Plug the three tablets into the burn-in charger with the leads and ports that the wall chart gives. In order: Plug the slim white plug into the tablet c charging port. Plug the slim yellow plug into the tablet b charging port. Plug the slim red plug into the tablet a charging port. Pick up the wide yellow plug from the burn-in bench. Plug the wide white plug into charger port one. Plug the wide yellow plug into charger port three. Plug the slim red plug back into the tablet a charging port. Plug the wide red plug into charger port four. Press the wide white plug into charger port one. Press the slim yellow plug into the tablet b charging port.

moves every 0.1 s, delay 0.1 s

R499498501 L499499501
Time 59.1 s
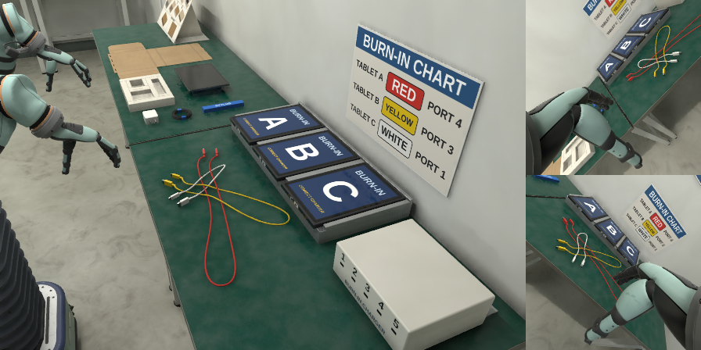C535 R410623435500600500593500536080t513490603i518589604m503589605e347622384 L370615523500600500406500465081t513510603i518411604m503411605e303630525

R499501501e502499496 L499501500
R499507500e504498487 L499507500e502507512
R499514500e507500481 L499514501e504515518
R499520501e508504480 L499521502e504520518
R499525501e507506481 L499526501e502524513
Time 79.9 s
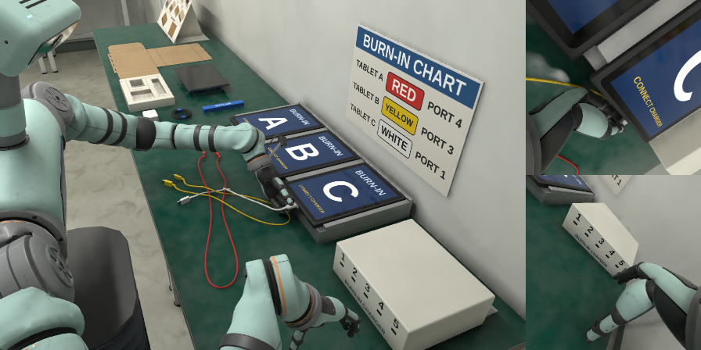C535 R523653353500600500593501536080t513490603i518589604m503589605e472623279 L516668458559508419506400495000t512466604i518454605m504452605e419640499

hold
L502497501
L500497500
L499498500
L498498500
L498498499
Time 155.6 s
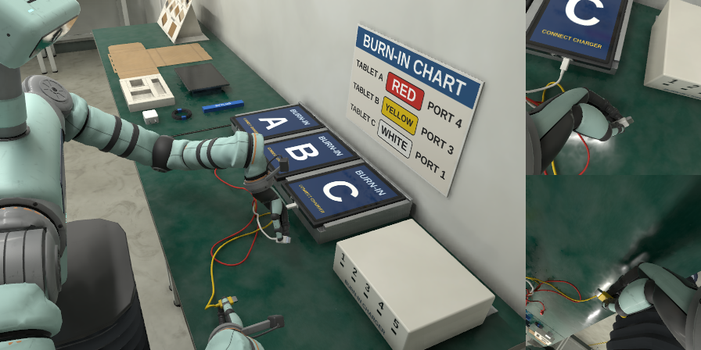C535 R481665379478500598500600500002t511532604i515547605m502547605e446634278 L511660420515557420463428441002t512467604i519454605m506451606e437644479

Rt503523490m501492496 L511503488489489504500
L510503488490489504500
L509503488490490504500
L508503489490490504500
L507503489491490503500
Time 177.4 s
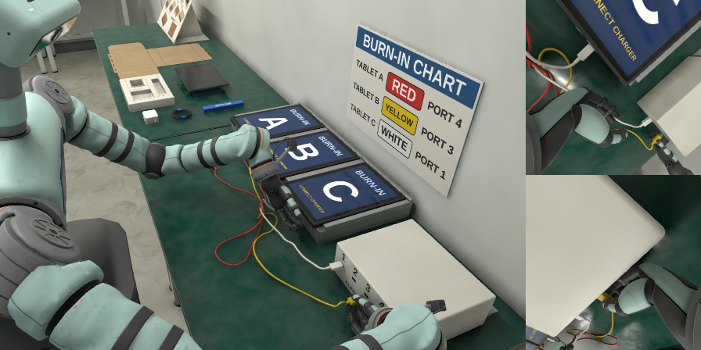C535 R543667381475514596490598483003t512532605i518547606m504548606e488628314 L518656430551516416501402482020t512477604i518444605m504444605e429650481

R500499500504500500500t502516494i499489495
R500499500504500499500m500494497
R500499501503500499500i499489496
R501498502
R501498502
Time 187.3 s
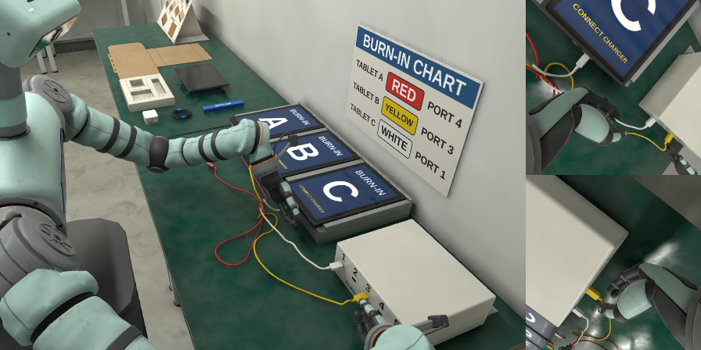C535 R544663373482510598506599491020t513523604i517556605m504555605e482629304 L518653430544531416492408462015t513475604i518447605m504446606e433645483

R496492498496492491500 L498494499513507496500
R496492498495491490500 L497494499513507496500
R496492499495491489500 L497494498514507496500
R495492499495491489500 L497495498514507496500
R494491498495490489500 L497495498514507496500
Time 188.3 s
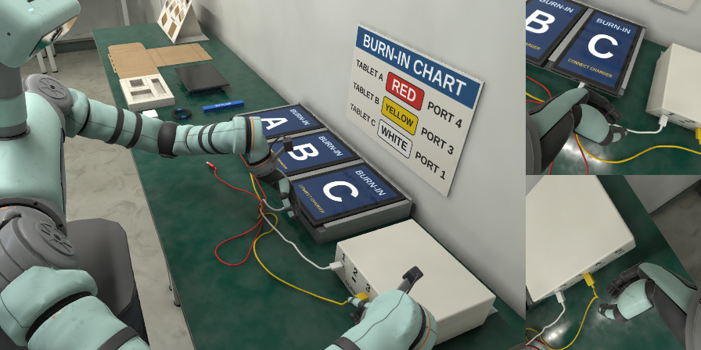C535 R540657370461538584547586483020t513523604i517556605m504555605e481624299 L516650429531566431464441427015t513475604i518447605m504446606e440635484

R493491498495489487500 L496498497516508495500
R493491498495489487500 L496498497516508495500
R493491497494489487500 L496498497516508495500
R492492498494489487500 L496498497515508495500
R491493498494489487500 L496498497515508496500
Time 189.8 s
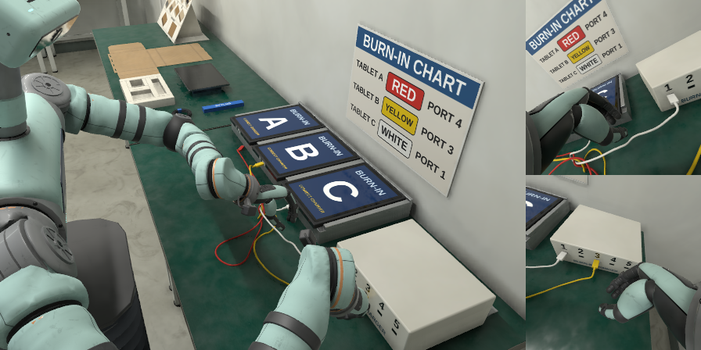C535 R528650364471589536596527511020t513523604i517556605m504555605e474620288 L513651424535593493425524438015t513475604i518447605m504446606e448628479

R489496498495491489500 L497501498512507496500
R490496498495491489500e493505496 L498501498512506496500
R490497498495491490500 L498501499512506496500
R491498498496492491500 L498502499511506497500
R491497499496492491500 L498502499510505497500
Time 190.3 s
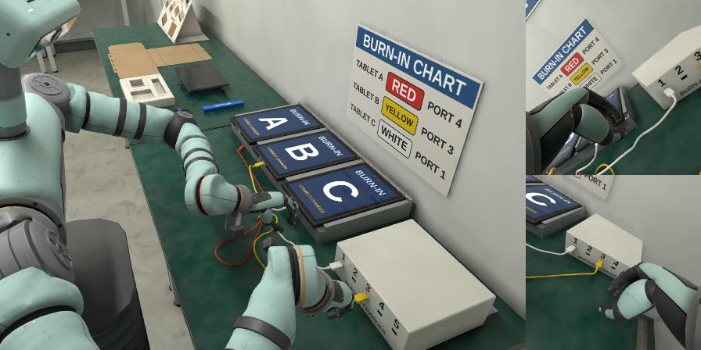C535 R523649362487597522596507528020t513523604i517556605m504555605e468621284 L512653423543589512421544458015t513475604i518447605m504446606e449625478

R491497499496493492500 L498501499509505497500
R494498499497496495500
L498499500502501500500
hold
hold
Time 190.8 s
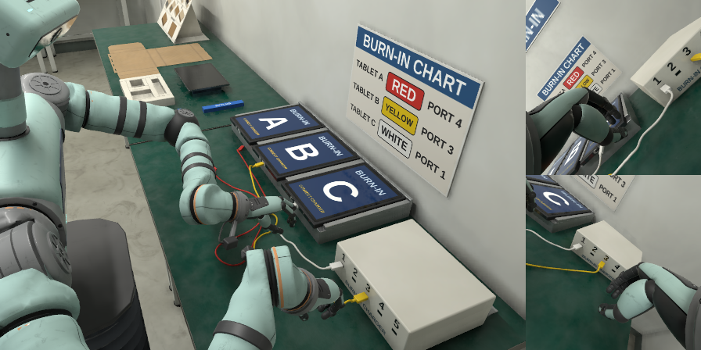C535 R521649361495599516593499535020t513523604i517556605m504555605e466621283 L512653423547586519420551467015t513475604i518447605m504446606e449624478

L499498501
B500505500
B500513500
B500522500
B499531500
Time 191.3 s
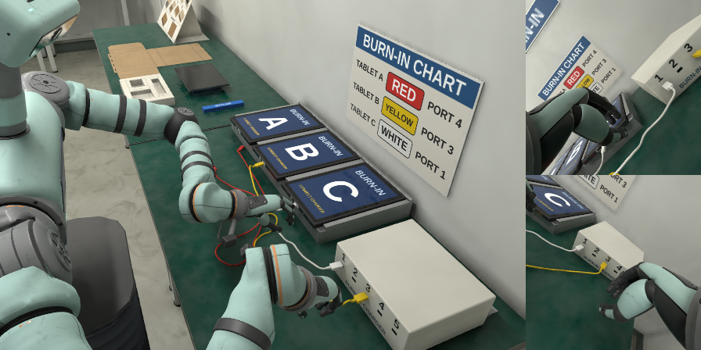C535 R520649364494598517594500535020t513523604i517556605m504555605e466621285 L511653426547586520420551468015t513475604i518447605m504446606e448624481

B499539499
B500546499
B500553500
B499559500
B499563499
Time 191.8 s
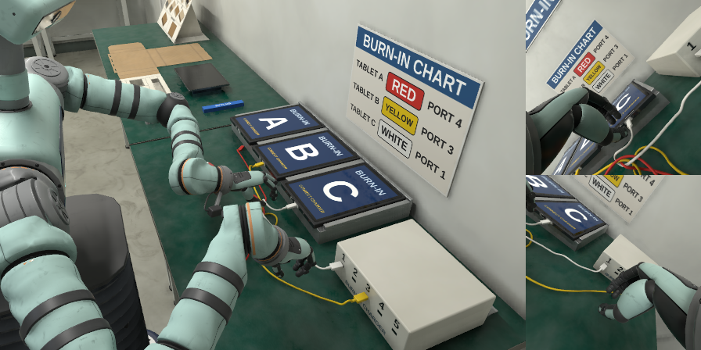C535 R511649388494598516594500535020t513523604i517556605m504555605e457621306 L502653449547586519420550468015t513475604i518447605m504446606e440624502

B499566499
B499567500
B499567500
B499567499
B499565499
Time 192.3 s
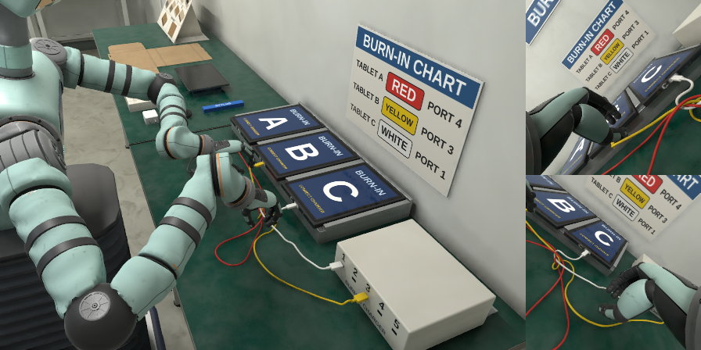C535 R497649422494599516594500535020t513523604i517556605m504555605e444621340 L488653484547586519420550468015t513475604i518447605m504446606e427624536

B499561500
B499556500
B499550499
B500543499
B500536500
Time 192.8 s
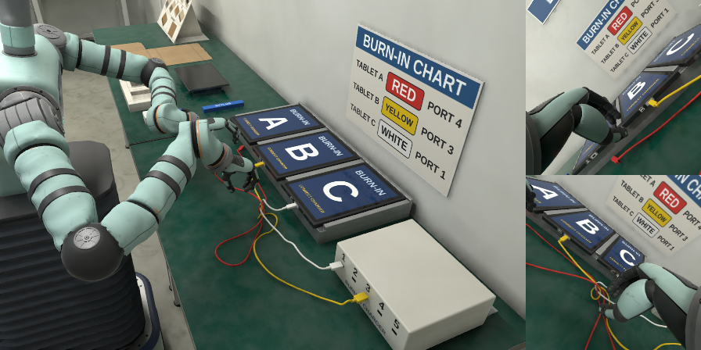C535 R485648453495599516594500535020t513523604i517556605m504555605e430621374 L476653515547586519420551468015t513475604i518447605m504446606e414624570

B500528500
B500519500
B500509500
hold
R500499497501500500500
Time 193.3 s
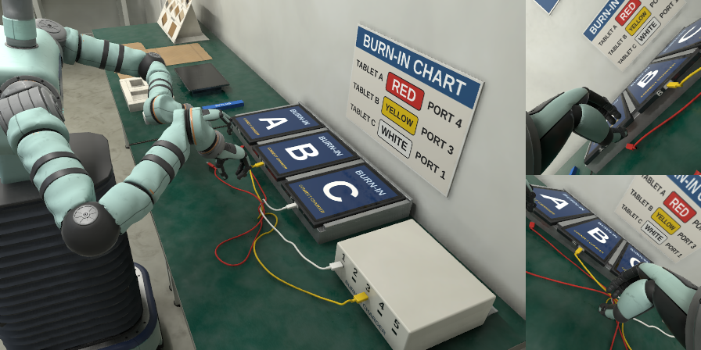C535 R482648462494599516594500535020t513523604i517556605m504555605e427621383 L473653523547586519420550468015t513475604i518447605m504446606e411624578

hold
hold
hold
R497498505500500499500t500502500i500498500m500497500 L496496507495498501500t500503500i500497500m500497499
R496499508500500498500t500503500i500499500m500499500 L493494512491495503500
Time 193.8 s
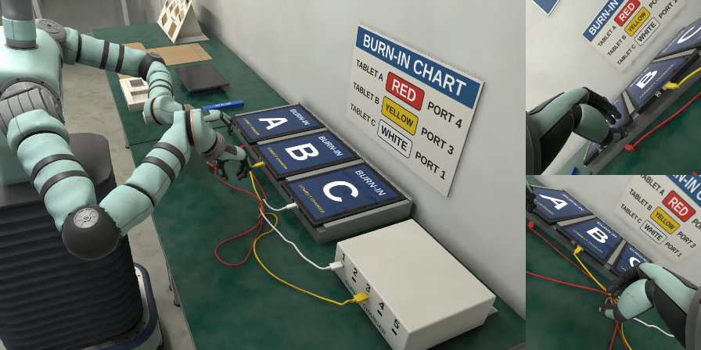C535 R482648462495598517594499535019t513523604i517556605m504555605e427621383 L473653523546587518420550467016t513475604i518447605m504446606e411624578

R495499510500500498500t501514496i500492498m500495498 L492493515489494503500
R495498511500500498500t499500500i500499500m500499500 L492493517488494503500m500499500
R495497512500500497500t500508498i500494499m500496499 L493493518488494503500e491501516
R495498513500500497500t499495502i500502501m500501501 L493494518488494503500
R495498513500500497500t500503500i500498500m500499500 L492494518488494504500
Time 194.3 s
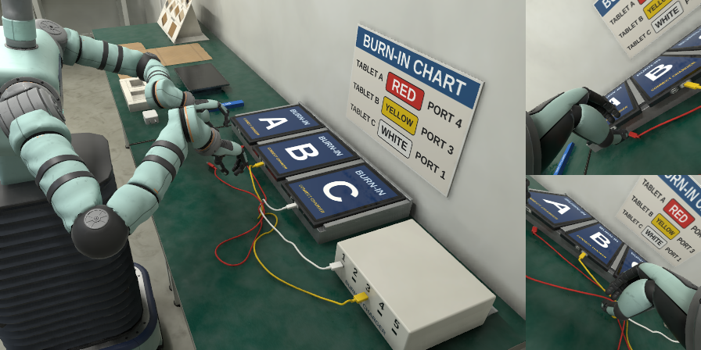C535 R480648467499599517594495535007t513531603i517550604m504551604e429623385 L470651532540592503422535449021t513477604i518444605m504443605e406627586

R495499514500500497500t500495502i500503501m500502501 L492495519487493504500
R495499515500500497500 L492496520487493504500
R494499516500500497500t500496501 L492497521487493504500e487499519
R494499517500500497500 L492497522486493504500
R495500518500500497500 L492496522486493504500
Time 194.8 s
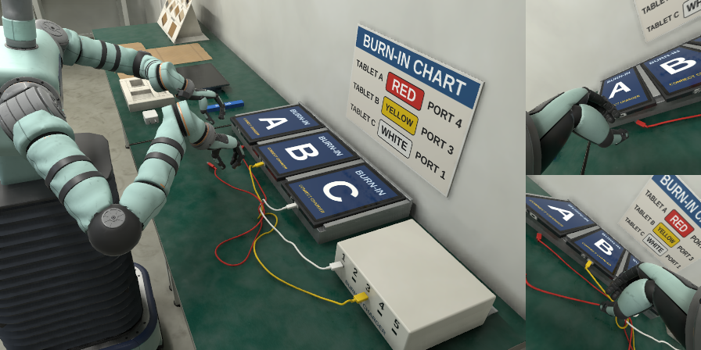C535 R478649475504599517593490534013t513527605i517552605m504553605e433627391 L466649542533593484427514433021t513477604i518444605m504443605e399628596

R496500519500500497500 L492497522486493504500
R495500519500500496500 L492497523485492504500
R495500519500500496500 L492497523485492504500
R496500520500499497500 L492498522485493504500
R497501520500499497500 L492499522485492504500
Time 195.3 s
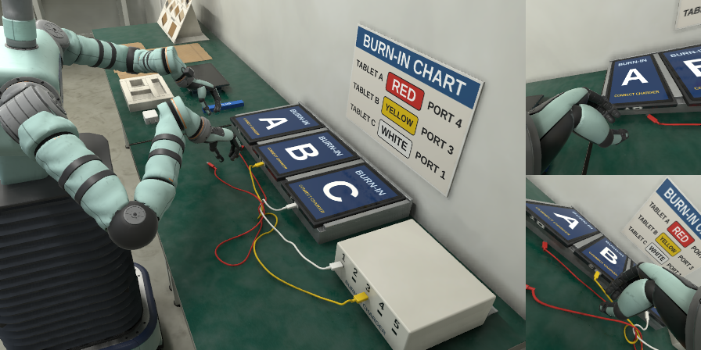C535 R476650486511598516593484534014t513526605i517553605m504553605e438633400 L462649554529588462438488423021t513477604i518444605m504443605e389629606

R496501520500500496500 L492500523485492505500
R497502520500500496500 L492501522485492505500
R498502521500500496500 L492501522485492504500
R497503521500500496500 L492501522484492504500
R497504520500500496500 L493502522484493505500
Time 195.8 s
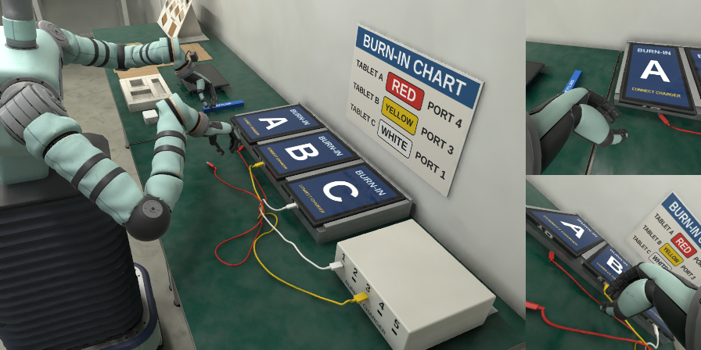C535 R476652497517597516591478535014t513526605i517553605m504553605e441639411 L458650566530576442452459422021t513477604i518444605m504443605e377629614

R498504519500500496500 L494502520485493505500
R498504518501500496500 L494502519485492504500
R499504517501500496500 L494502518485492504500
R499505517500500496500 L494503518485492504500
R499506516500500497500 L494503517485492504500
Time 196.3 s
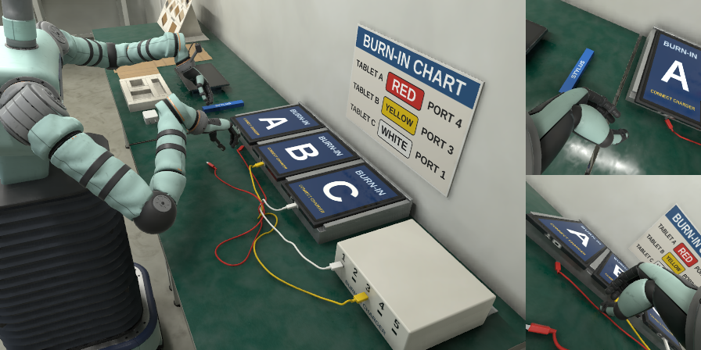C535 R476655508524596516589471535014t513526605i517553605m504553605e442644422 L455651577533559426468433433021t513477604i518444605m504443605e366629618

R500505516500500497500 L494503515485493504500
R501505515500500496500 L494504513486493504500
R501506514501500496500 L495504512486493504500
R501506512501500497500 L495503511486493504500
R501506511500500497500 L495504510487493504500
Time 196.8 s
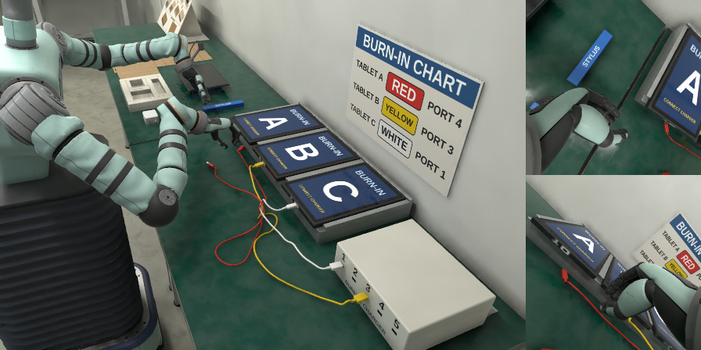C535 R477659517531594516587466535014t513526605i517553605m504553605e442647430 L452654585540539417483415451021t513477604i518444605m504443605e358631620

R501506511500500497500 L496504509487493504500
R502506510500500497500 L496504508487494504500
R501505508500499497500 L496504507487494504500e496508496
R502505506500499497500 L497504506488494503500
R502506506501500498500 L497504505489494503500
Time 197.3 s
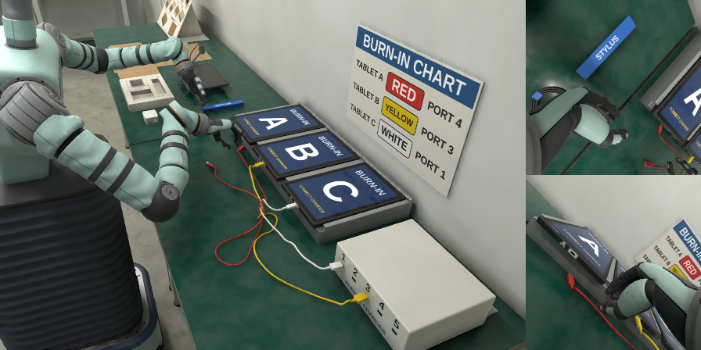C535 R478663523536592515585461535014t513526605i517553605m504553605e442647435 L450657590549519415495403475021t513477604i518444605m504443605e353635619

R502506506501500498500 L497503504489494503500
R502505505500500498500e503498505 L498503503489494503500
R501504504500500498500 L498503502490495503500
R501501502 L499501501494497502500
hold
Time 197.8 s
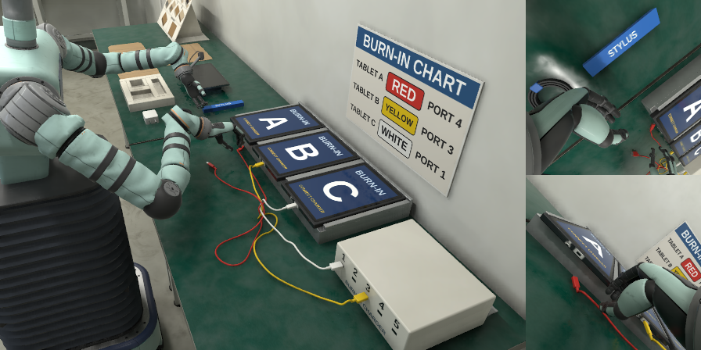C535 R480666526539591516584458535014t513526605i517553605m504553605e442647437 L450659592557507418502400493021t513477604i518444605m504443605e351637618

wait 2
L499499499
R500499498
hold
R500499498
hold
